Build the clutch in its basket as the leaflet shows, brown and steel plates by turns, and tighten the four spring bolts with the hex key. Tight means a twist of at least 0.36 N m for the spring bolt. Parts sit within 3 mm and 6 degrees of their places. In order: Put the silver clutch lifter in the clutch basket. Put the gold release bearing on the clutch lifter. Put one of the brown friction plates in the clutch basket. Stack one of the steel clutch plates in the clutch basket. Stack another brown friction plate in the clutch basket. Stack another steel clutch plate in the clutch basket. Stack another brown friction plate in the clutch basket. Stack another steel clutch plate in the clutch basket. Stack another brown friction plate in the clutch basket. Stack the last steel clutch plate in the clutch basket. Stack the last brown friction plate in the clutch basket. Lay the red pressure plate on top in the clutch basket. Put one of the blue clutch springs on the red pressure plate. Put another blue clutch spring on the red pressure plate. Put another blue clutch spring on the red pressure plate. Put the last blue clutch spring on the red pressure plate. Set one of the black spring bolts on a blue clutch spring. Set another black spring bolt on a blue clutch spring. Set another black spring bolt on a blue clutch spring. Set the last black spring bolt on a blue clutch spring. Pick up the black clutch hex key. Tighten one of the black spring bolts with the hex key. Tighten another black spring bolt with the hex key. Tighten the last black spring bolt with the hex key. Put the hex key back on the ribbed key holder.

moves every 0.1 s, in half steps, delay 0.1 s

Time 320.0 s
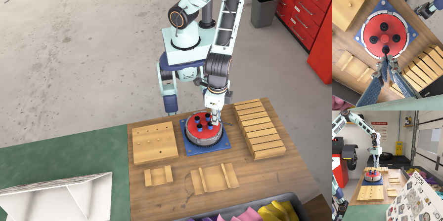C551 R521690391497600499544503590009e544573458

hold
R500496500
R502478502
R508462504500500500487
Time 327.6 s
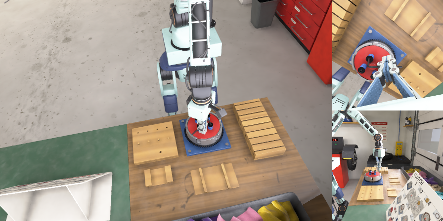C551 R507692375505600501451503413000e511567447

R478500567500474502500
R493500558502474502500
R497496530504484502500
R494488510
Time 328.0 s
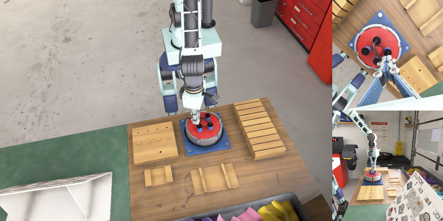C551 R504692386504600500468501405000e506561455

R496476504
R502470502500500498526
R516478500496500486500
R528488501493500476500
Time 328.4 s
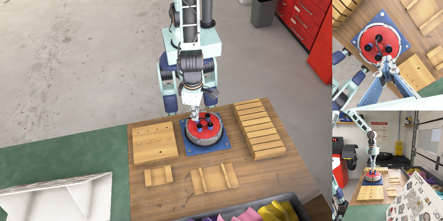C551 R505687386506600501469502405000e505560458

R532496501494500482500
R536498501
R528500501
R516500500
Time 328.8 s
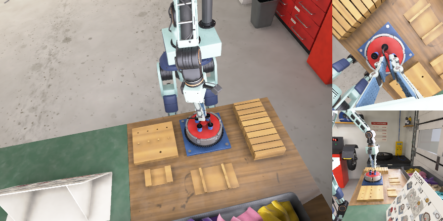C551 R512685386516599498470503405018e503558460

hold
hold
hold
R500508498500492500500
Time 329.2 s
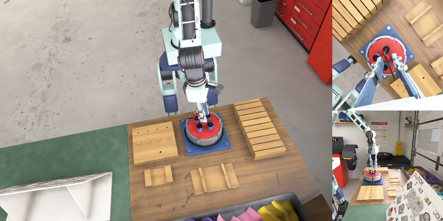C551 R513685386516599498469503405026e503558460

R500518496500484500500e504510482
R500524496500488500500
R502524498500494500500
R500518500
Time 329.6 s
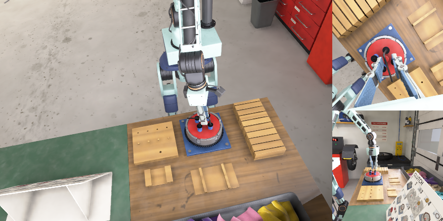C551 R513689386516599499477503403026e504560458

R500512500500500500474
hold
hold
hold
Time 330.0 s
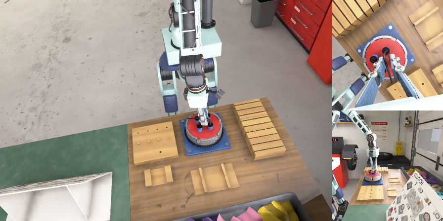C551 R513692386516599499478503403010e504561456

hold
hold
R500500500500500502500
R502498500502500508500
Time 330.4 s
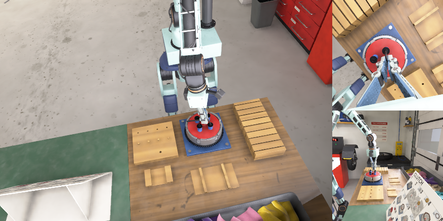C551 R513692386516599499477503403004e504561456

R504498500504502516500
R504498500504514516500
R504498504504530514500
R504500508502550506500
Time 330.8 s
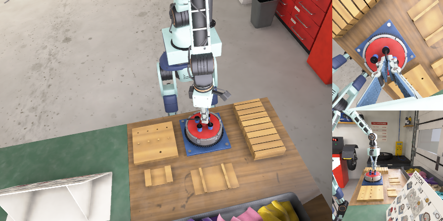C551 R514691386505600501470502405004e509561456

R506502510502568500500
R508502512502578498500
R510502510502580500500
R510500510502580498500
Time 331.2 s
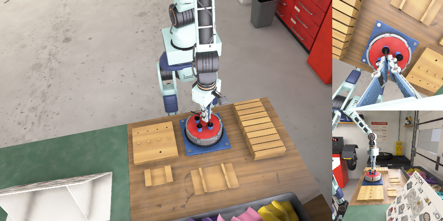C551 R513691388503600499429502430004e514561457

R512500508500580498500
R512502506500582498500e528504507
R514502504500580498500e530506505
R514502502500582498500e528506503
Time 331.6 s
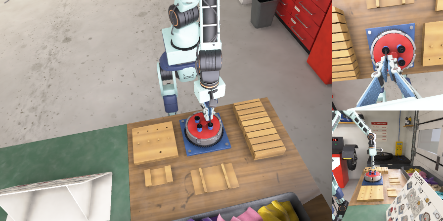C551 R513691390503600497402502480004e519561459

R514502500500580498500
R514502498500582498500
R514502496500580498500
R512500496500576498500
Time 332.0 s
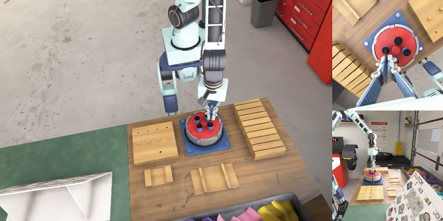C551 R514691392501600497407502537004e525563460

R508500496500570498500
R506500498498566498500
R504500500498562498500
R504500498498554498500
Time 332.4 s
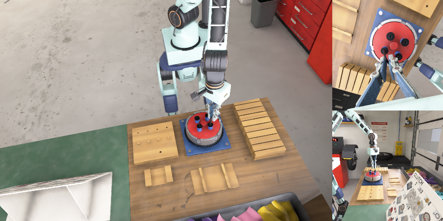C551 R515691394500600496434502575009e530564460

R504502498500546500500
R504502498500536500500
R504502498498530498500
R504502498498522498500
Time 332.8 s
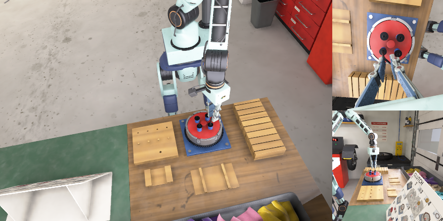C551 R516691395498600497454502589016e532565460

hold
hold
R502502498498502498500
R502504500498492498500
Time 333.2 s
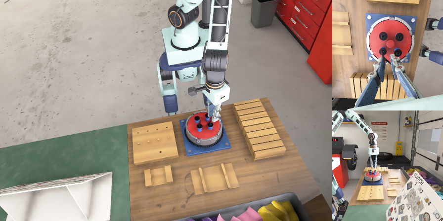C551 R516691395499600497456502590017e533565460

R500504500498480500500
R500504500500470500500e496498500
R498504500500460500500
R498504502500454500500
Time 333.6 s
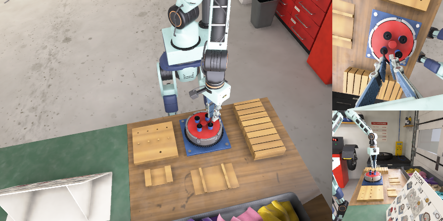C551 R516691394499600497437502578011e531565460

R498502502500458498500
R498502504500464498500
R498502504498472500500
R496502504498478500500
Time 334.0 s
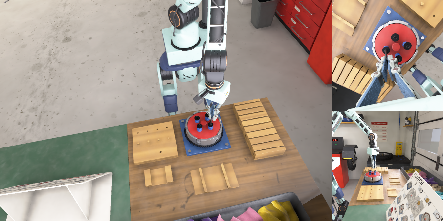C551 R515691393501600496416503554004e528564460

R498500502500488500500
hold
hold
R500482502
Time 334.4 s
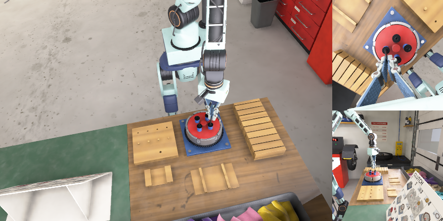C551 R515691392501600496412503547004e526563460

R500466506
R497470528500496500500
R493486550500494500500
R493496550500496500500
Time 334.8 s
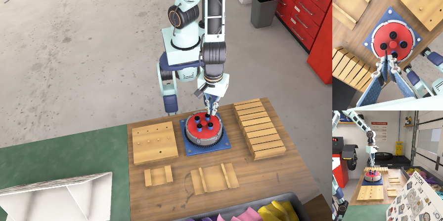C551 R515686397501600496411503546004e524560464

R495502538502498500500
R498508520502498500500
R498510508
R500506502
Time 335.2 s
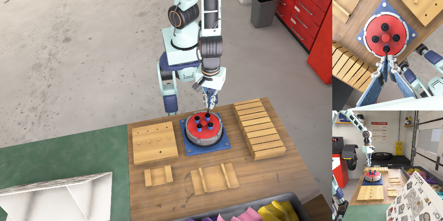C551 R514687404501600496410503544004e521557470

hold
hold
hold
R498506498
R498510498
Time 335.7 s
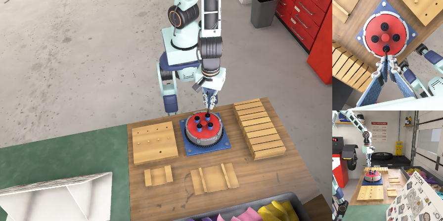C551 R514688404501600496410503544004e521557470

R500510498
R500508500
R500506502
R500506502
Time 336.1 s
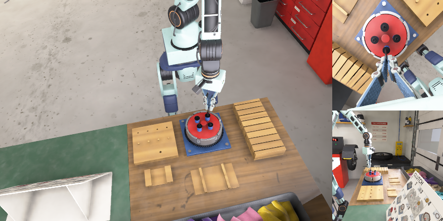C551 R513690403501600496410503544004e522558468

R500504500
hold
hold
hold
R500500500500498500500
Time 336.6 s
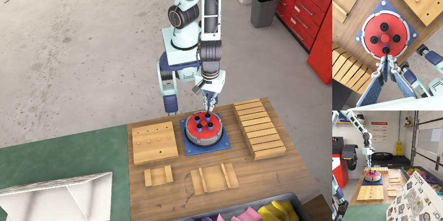C551 R513690404501600496410503544004e522558468

R498500500500486500500
R496502502500478500500
R498502500500490500500
R502502498500510500500
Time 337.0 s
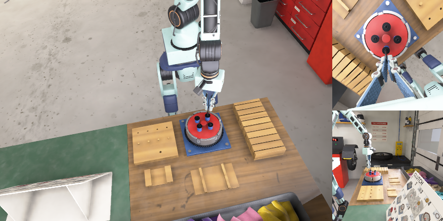C551 R513690403502600496406503535004e522558468

R504502498500520500500
R504502498500520500500
R504502498500522500500
R504502498500518500500
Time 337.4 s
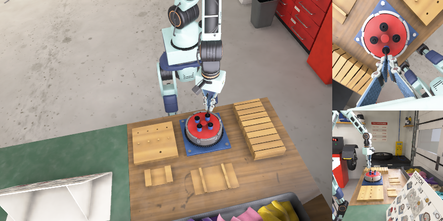C551 R513690404501600496412503548004e523558467

R500502500500500500500
R498502502500482498500
R498500502500482498500
Re506500500
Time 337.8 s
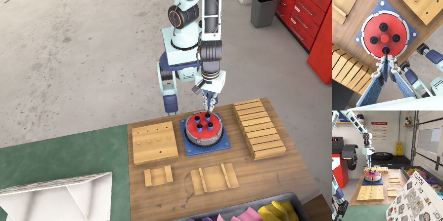C551 R513690404502600496411503545004e523558468

hold
hold
hold
R500500500500500500514
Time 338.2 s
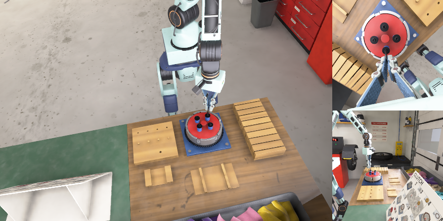C551 R513690404501600496410503544004e523558468

R500500500500500500507
hold
hold
hold
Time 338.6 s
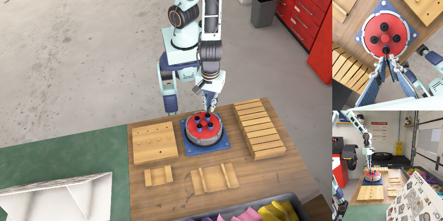C551 R513690404501600496410503544013e523558468

hold
R500488500
R500468502
R493466522500500500487
R481486550
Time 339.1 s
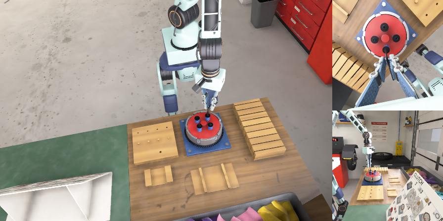C551 R513687404501600496410503544013e522557470

R479512554
R487532528
R496536506
R500526498
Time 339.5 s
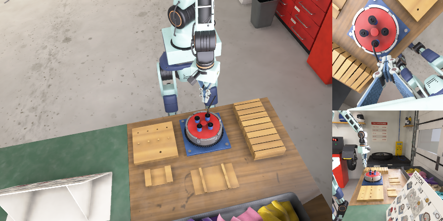C551 R510689413502600496410503544000e518554475

R500514502
hold
hold
hold
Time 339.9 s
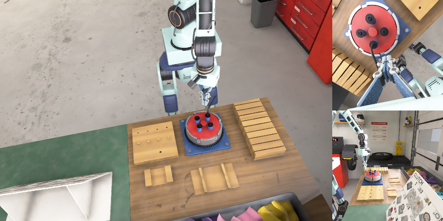C551 R510692413501600496410503544000e520555472

R516500494500492500500
R534500485500484500500
R553502469500484500500
R559500451500484500500
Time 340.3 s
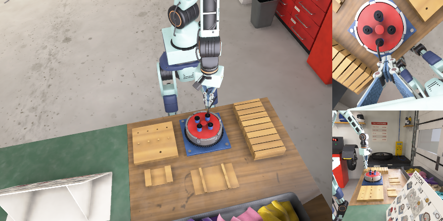C551 R515692410502600496407503537000e521556471

R542498425500482500500
R510498406500482500500
R464500409500484498500
R428500434498484498500
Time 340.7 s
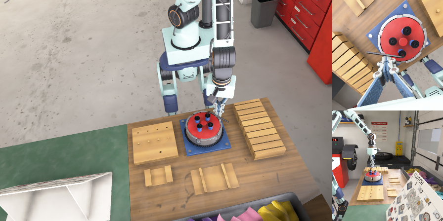C551 R521692393501600498403502525000e527562462

R404498480498482498500
R405500526498482500500
R430500566498482500500
R468500593498484500500e475466557
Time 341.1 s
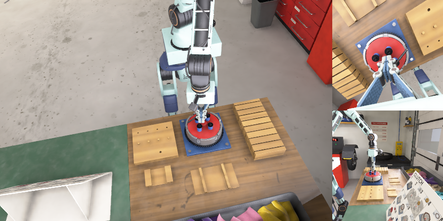C551 R502692391503600497401503512000e519563456

R518500592500484502500
R560500575502482502500
R589500536502482502500
R598500494502484500500
